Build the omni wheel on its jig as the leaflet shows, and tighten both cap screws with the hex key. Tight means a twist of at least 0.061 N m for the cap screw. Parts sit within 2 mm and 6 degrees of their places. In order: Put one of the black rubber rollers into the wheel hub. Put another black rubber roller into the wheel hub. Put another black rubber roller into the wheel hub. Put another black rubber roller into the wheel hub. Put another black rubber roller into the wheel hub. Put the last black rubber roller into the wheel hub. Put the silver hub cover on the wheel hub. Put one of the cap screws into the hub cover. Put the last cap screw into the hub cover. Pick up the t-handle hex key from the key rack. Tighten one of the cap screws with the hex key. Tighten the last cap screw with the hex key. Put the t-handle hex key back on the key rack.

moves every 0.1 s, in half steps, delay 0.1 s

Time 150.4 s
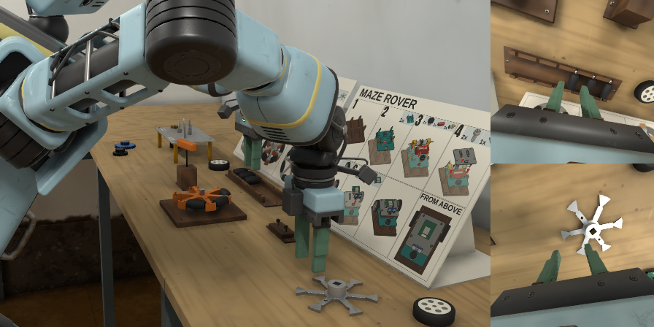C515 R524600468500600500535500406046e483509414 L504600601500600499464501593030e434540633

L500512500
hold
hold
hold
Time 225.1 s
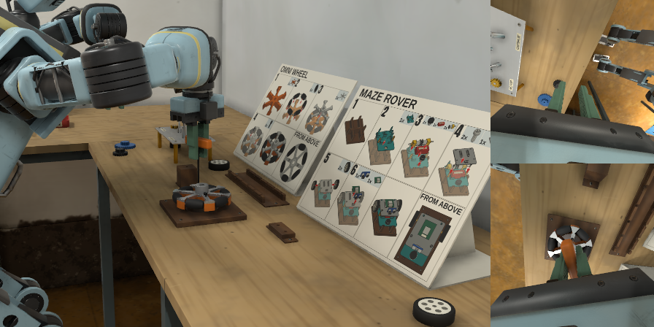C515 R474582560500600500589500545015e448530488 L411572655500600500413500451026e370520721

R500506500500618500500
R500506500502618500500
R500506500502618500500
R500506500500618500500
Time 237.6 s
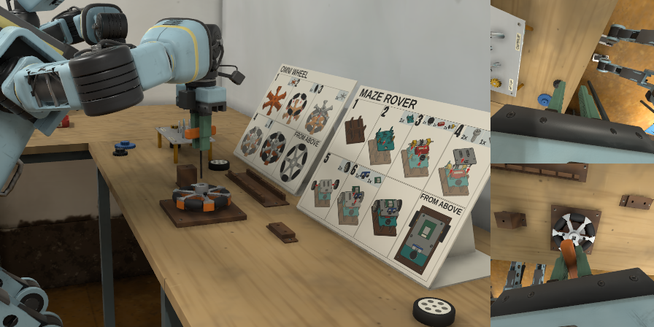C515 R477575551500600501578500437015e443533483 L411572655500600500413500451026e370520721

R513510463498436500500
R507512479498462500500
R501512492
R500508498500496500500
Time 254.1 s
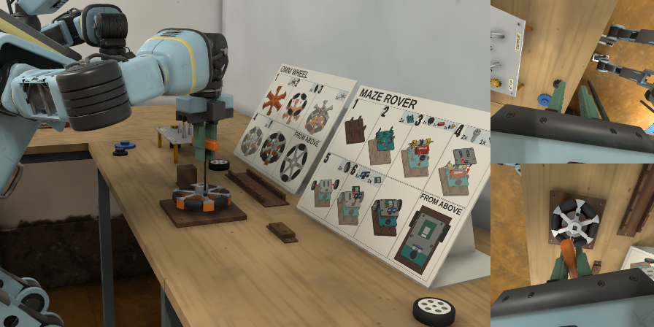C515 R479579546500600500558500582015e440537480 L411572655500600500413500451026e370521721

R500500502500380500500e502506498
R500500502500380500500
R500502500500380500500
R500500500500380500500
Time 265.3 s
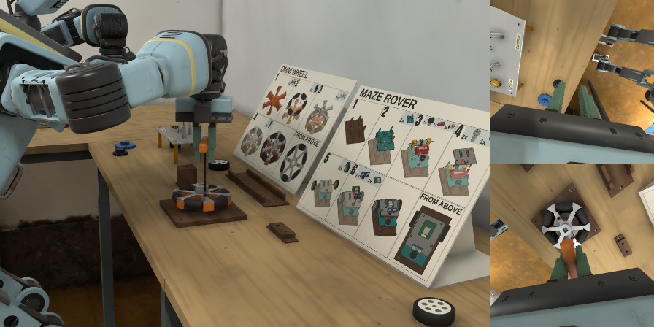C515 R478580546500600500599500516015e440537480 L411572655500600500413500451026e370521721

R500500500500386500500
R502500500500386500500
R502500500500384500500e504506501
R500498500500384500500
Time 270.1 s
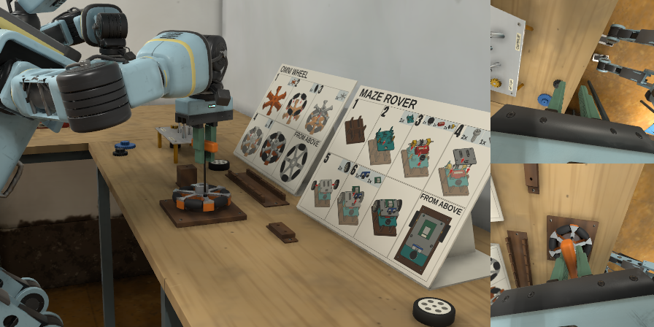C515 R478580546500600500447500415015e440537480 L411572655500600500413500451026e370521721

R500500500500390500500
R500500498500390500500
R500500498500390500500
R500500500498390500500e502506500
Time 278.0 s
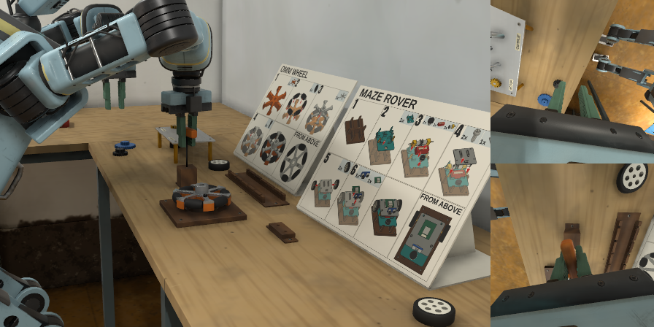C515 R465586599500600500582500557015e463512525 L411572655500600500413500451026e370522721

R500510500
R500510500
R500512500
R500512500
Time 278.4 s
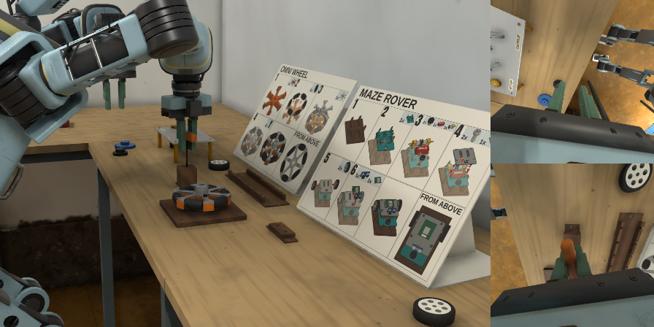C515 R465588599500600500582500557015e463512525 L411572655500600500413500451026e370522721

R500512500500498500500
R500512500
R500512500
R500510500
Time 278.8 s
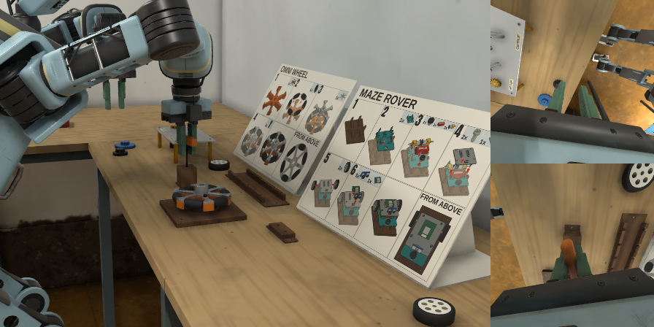C515 R465590599500600500582500558015e464513526 L411572655500600500413500451026e370522721

R500508500
hold
hold
hold
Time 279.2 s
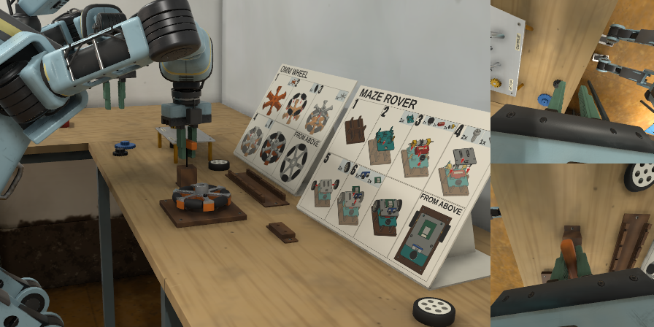C515 R465592599500600500582500558015e464514526 L411572655500600500413500451026e370522721

R500500500500500500521
hold
hold
hold
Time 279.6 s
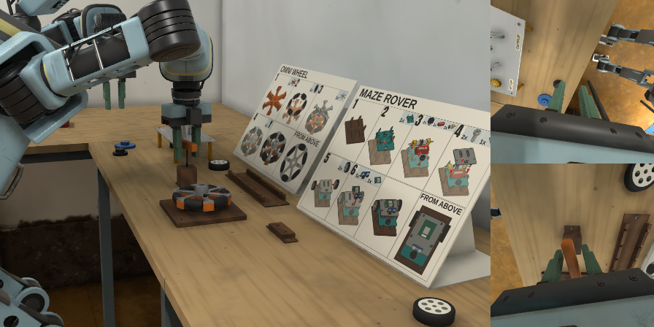C515 R465592599500600500582500558036e464514526 L411572655500600500413500451026e370522721

R500496500
R500488500
R500472500
R500450500
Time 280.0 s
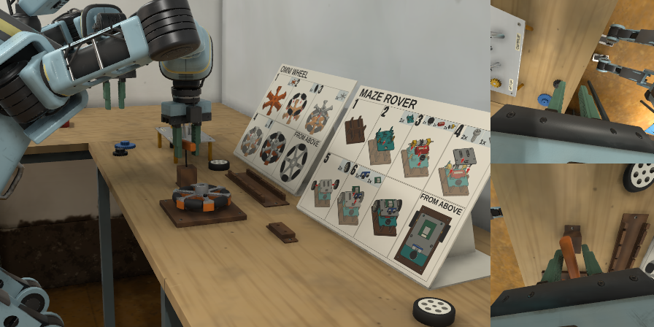C515 R465589599500600500582500558036e463513525 L411572655500600500413500451026e370522721

R498430500e488478486
R491414495e482474481
R482412487e479470479
R474422484e477474479
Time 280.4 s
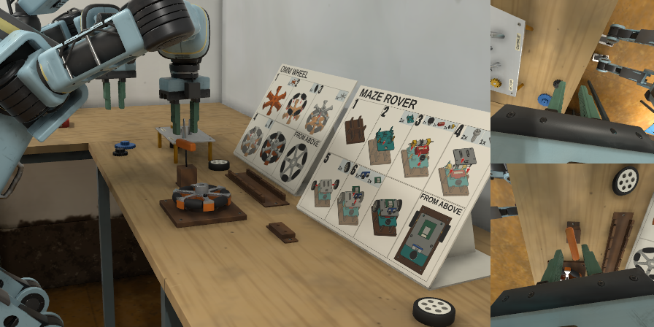C515 R463572598500600500582500557036e459507522 L411572655500600500413500451026e370521721

R472440484
R480462487
R489476494
hold
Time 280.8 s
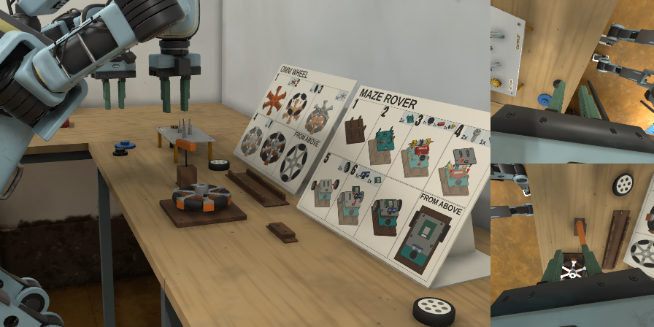C515 R458562596500600500582500558036e456504519 L411572655500600500413500451026e370522721

hold
hold
hold
hold
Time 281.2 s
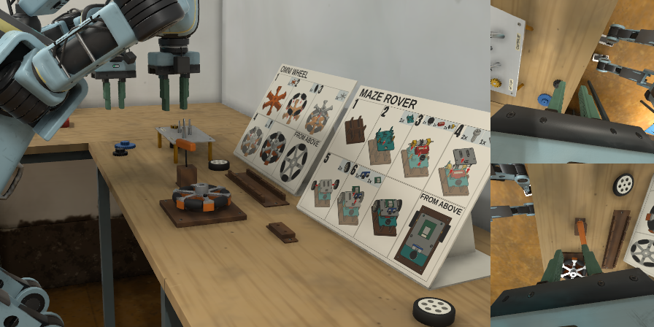C515 R458562596500600500582500558036e456504519 L411572655500600500413500451026e370522721

hold
hold
hold
hold
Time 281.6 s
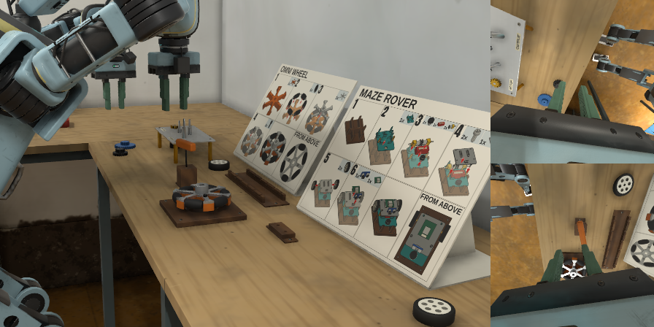C515 R458562596500600500582500558036e456504519 L411572655500600500413500451026e370522721

done
